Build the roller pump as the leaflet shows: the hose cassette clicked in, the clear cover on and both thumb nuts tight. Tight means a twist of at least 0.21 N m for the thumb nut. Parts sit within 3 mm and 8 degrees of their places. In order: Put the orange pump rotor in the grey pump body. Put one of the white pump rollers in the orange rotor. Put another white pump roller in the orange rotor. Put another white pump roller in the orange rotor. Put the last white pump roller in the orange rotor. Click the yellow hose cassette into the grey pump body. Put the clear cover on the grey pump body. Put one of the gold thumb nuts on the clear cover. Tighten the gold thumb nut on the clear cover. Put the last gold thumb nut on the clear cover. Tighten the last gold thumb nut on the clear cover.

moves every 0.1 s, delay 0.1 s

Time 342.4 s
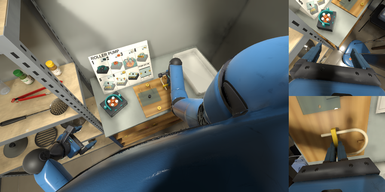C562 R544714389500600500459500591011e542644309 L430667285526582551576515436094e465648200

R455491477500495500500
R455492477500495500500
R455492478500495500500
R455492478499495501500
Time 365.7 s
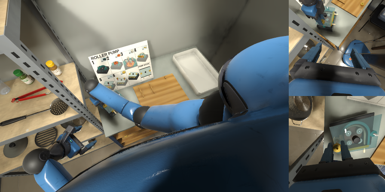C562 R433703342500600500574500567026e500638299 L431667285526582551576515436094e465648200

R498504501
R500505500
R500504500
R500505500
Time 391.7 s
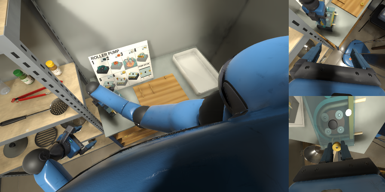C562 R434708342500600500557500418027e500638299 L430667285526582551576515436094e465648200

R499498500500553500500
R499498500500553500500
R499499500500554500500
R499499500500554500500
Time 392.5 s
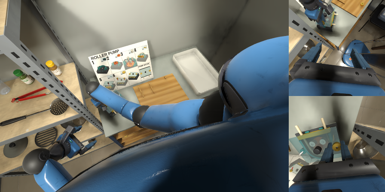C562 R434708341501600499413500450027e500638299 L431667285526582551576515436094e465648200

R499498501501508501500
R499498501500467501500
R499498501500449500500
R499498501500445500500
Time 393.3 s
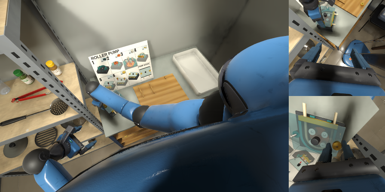C562 R434707341500600500486500401036e500638299 L431667285526582551576515436094e465648200

R501500500500447500500
R500500500500447500500
R500500500500446500500
R500500500500446500500
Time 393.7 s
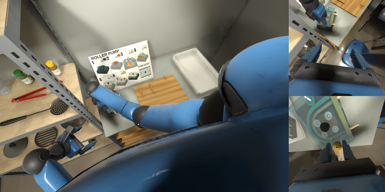C562 R434707342500600500563500422036e500638299 L431667285526582551576515436094e465648200

R500500500500446500500
R500499500500446500500
R500499499500447501500
R500500499500447501464
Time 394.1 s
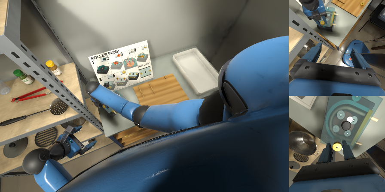C562 R434707342500600500600500494036e500638299 L431667285526582551576515436094e465648200

R500500500500446500500
R500500500500454500500
R500500500500493500500
R500500500500536500500
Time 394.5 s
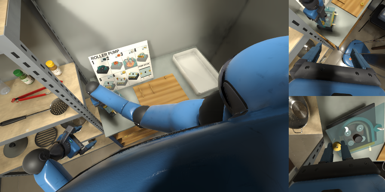C562 R434707342500600500581500558026e500638299 L431667285526582551576515436094e465648200

R500500500500554500500
R500500500500557500500
R500500500500557500500
R500500500500557500500
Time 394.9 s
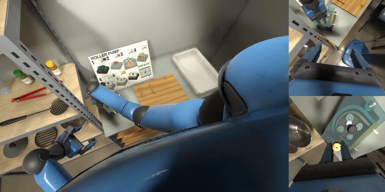C562 R434707342500600500598500482026e500638299 L431667285526582551576515436094e465648201

R499500500500557500500
R499500500500557500500
R499500500500557500500
R499500500500557500500
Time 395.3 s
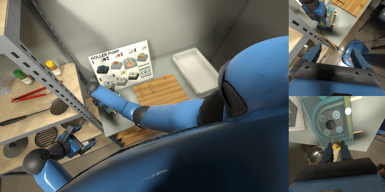C562 R434707342500600500549500413026e500638299 L430667285526582551576515436094e465648201

R499500500500557500500
R499500500500557500500
R499500500500557500500
R499500501500553500500
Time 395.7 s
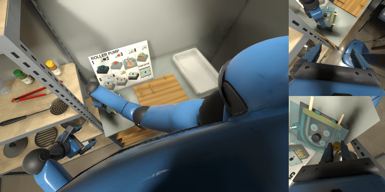C562 R434707341500600500464500407026e500638299 L430667285526582551576515436094e465648201

R499500501500533500500
R499500500500512500500
R500500500
hold
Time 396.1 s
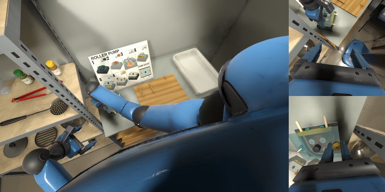C562 R434707342501600500431500428026e500638299 L431667285526582551576515436094e465648200

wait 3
R500501500
hold
hold
R500501500500519500500
R500501500500537500500
R500501500500544500500
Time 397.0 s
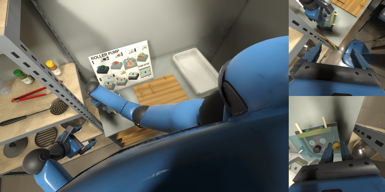C562 R434708342501600500418501442027e500638299 L431667285526582551576515436094e465648201

R500501500500541500514
R500500499500525501500
R500500499
hold
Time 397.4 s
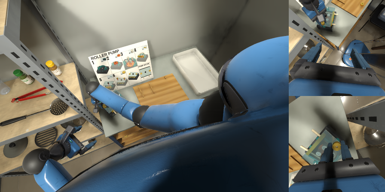C562 R434708341500600500401500485035e500638298 L431667285526582551576515436094e465648200

hold
hold
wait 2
R500500500500479500494
R500500500500459500500
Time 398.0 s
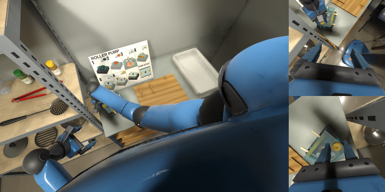C562 R434708341500600500402500481042e500638299 L431667285526582551576515436094e465648200

R500499500500453500500
R500499500500455500504
R500500500500472500500
hold
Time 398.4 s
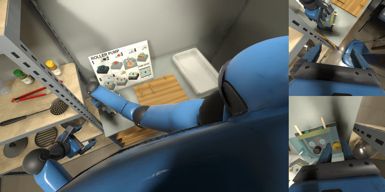C562 R434708341500600500435500424036e500638299 L431667285526582551576515436094e465648200

hold
R500499500500500500464
hold
hold
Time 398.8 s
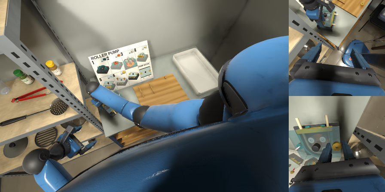C562 R434708341500600500437500422030e500638299 L431667285526582551576515436094e465648200

hold
hold
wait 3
R500500500500518500500
R500500500500536500500
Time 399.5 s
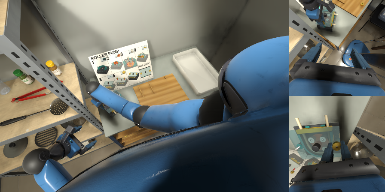C562 R434708342500600500429500430027e500638299 L431667285526582551576515436094e465648200

R501500500500543500500
R500500499500541500514
R500500500500525500500
hold
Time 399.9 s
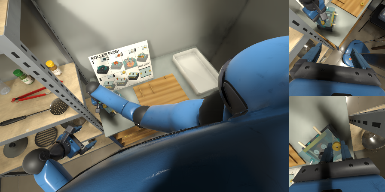C562 R434708342500600500403500475027e500638299 L431667285526582551576515436094e465648200

R500500500500502500500
hold
hold
hold
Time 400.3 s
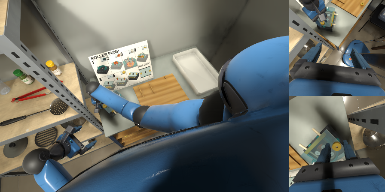C562 R434708342500600500403500477042e500638299 L431667285526582551576515436094e465648200

hold
R502488500
R506478500500498500500
R523484500500492500504
R541495501500487500503
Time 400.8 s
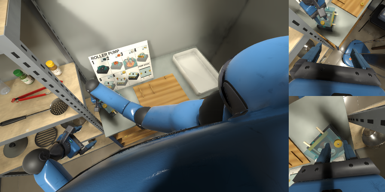C562 R438702342500600500404500472042e505641297 L431667285526582551576515436094e466648200

R552502502500484500500
R554505502500483499504
R554506502500483499500
R553506502500483499500
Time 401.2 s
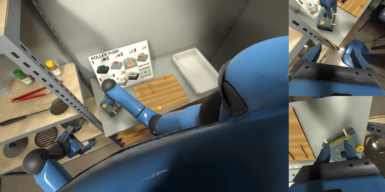C562 R461703342500600500414500449045e521648290 L430667285526582551575515436094e465648200

R553506502500483499500
R553506502500483500500
R554507501500483500500
R554506501500484499504
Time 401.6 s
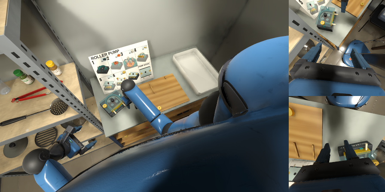C562 R485706343499600500431499428046e535652281 L431667285526582551576515436094e465648200

R553506502500484499500
R553506502500483499500
R553506502500483499500
R552507502501483499500
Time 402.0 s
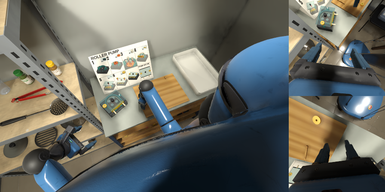C562 R508708344499600499451499413050e542652271 L431667285526582551576515436094e465648200

R548509502501485499500
R542510502500487499505
R529512502500491499500
R516514500500495499500
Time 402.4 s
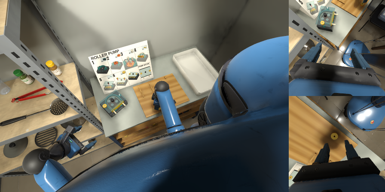C562 R526713345500600500469500405050e543652267 L430667285526582551576515436094e465648201

R507509500
R502503500500500499504
R500500501500500500497
hold
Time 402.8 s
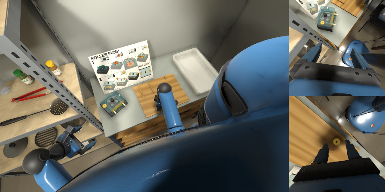C562 R528715345500600500471500404055e543652266 L431667285526582551576515436094e465648200

hold
hold
hold
hold
R500508499500500500495
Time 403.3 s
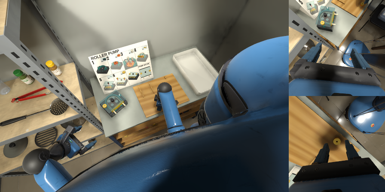C562 R528715345500600500471500404052e543652266 L431667285526582551576515436094e465648200

R500517499500500500491
R500518500
R500515501501500500497
R500513500
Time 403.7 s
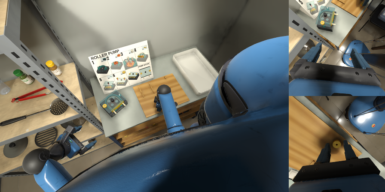C562 R528722345500600500471500404040e543652267 L431667285526582551576515436094e465648200

R500510499
hold
R500501500
R500500500500500500460
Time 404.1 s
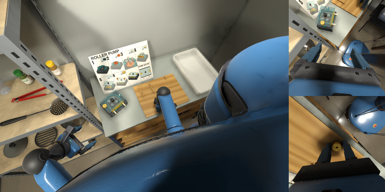C562 R528725345500600500471500404040e543652267 L431667285526582551576515436094e465648200

hold
hold
hold
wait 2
R497486501500497500500
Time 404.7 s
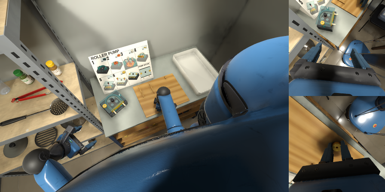C562 R528725345500600500471500404026e543652267 L431667285526582551576515436094e465648200

R492474502500492500500
R476475505500477500500
R460480510499462500500
R452483513499454500500
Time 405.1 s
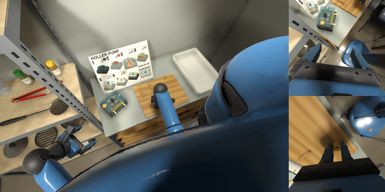C562 R518715347500600500505500400026e542652271 L430667285526582551576515436094e465648201

R449485513500452500500
R448486513500451500500
R448486513500451501500
R448485512500450501500
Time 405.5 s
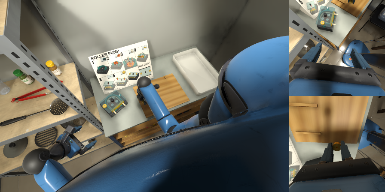C562 R495709353501600500572500431026e535651283 L431667285526582551576515436094e465648200

R448485512500450501500
R449485513500451500500
R450486513500452500500
R452489512500454501500
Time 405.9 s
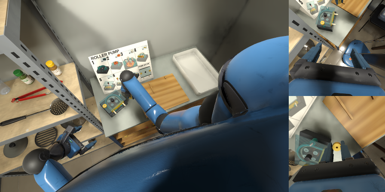C562 R472702359501600500600499500026e522647296 L431667285526582551576515436094e465648200

R457493510500459501500
R470500507500471500500
R483506504500483501500
R493505501500492501500
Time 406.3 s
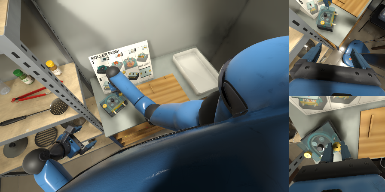C562 R458702362500600500589500545026e513641303 L431667285526582551576515436094e466648200

hold
hold
hold
R500500501
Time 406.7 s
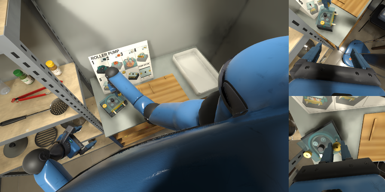C562 R457703362500600500588500547026e512641304 L430667285526582551576515436094e465648200

R499500502
R499501504
R499501505
R498501504500501500500
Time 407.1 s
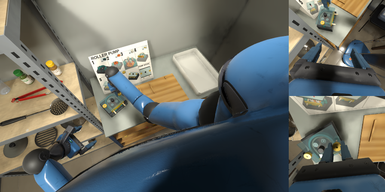C562 R457703364500600500588500547026e511640305 L431667285526582551576515436094e465648200

R498503503
R499504501
R500504501
R500505500
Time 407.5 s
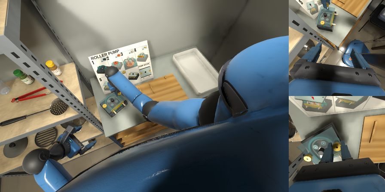C562 R456705364500600500589500546026e511640306 L431667285526582551576515436094e465648200

R500505500
R500504500
R501502500
hold
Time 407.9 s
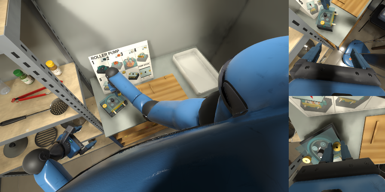C562 R456707365500600500589500546026e510640306 L431667285526582551576515436094e465648201

hold
R501501500500524500500
R501501500500549500500
R501501500500556500500
R500501500500557500500
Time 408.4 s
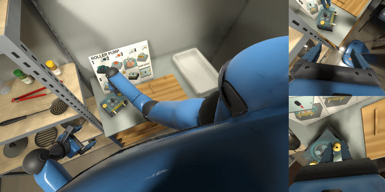C562 R456707365500600500600500500026e511640306 L431667285526582551576515436094e465648201

R500501500500558500500
R500501500500557500500
R500501500500557500500
R500501500500557500500
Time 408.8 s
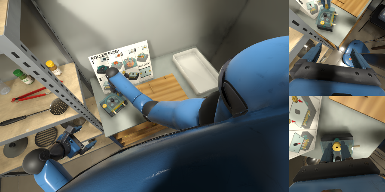C562 R456707365500600500564500423026e510640306 L431667285526582551576515436094e465648201

R500501500500557500500
R500501500500557500500
R500501501500557500500
R499501501500558500500
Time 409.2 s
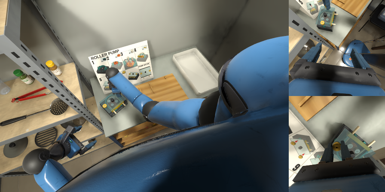C562 R457707364500600500482500402026e511640306 L431667285526582551576515436094e465648201

R499501501500558500500
R499501501500557500500
R499501501500557500500
R500501501500557500500
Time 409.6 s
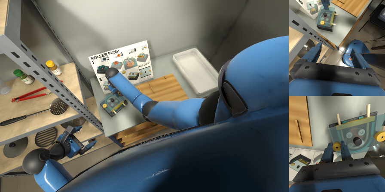C562 R456707364500600500412500452026e510640306 L430667285526582551576515436094e465648201

R500501502500557500500
R500501502500558500500
R500501502500558500500
R500501502500557500500
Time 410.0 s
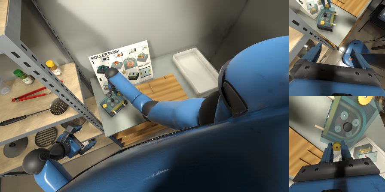C562 R456707364500600500407500537026e510640306 L431667285526582551576515436094e465648201

R500501502500557500500
R501501502500558500500
R501501501500558500500
R501501501500557500515
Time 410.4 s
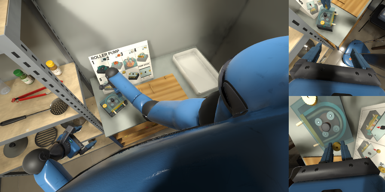C562 R456707364500600500470500595026e510640306 L431667285526582551576515436094e465648201

R501501501500557500510
R501501501500549500500
R501501501500508500500
R500500500500465500500
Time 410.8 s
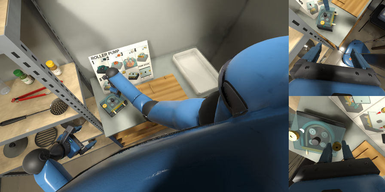C562 R456707364500600500540500592036e510640306 L431667285526582551576515436094e465648201

R500499500500446500500
R500499499500443500500
R500500500500443500500
R500500500500443500500
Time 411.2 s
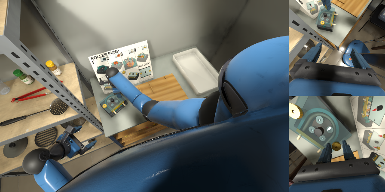C562 R457707364500600500462500593036e510640306 L431667285526582551576515436094e465648200

R500499500500443500500
R500500500500443500500
R500500500500443500500
R500500499500443500500
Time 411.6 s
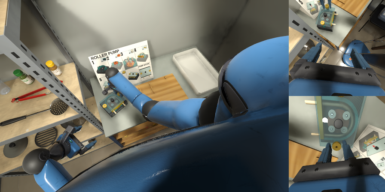C562 R456707364500600500405500530036e510640306 L431667285526582551576515436094e465648200

R500500499500443500500
R500500500500443500500
R500499501500443500500
R500499500500443500500
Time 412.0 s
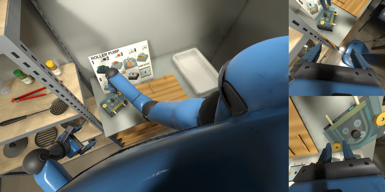C562 R456707364500600500416500446036e510640306 L431667285526582551576515436094e465648201

R500500500500443500500
R500500500500443500500
R500500500500443500500
R500500500500443500500
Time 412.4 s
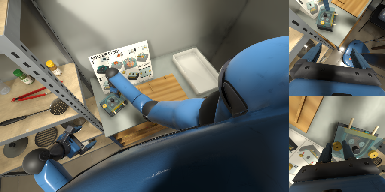C562 R456707364500600500489500401036e510640306 L431667285526582551576515436094e465648200

R500500500500443500500
R500499500500443500500
R500499500500443500500
R500500500500443500500
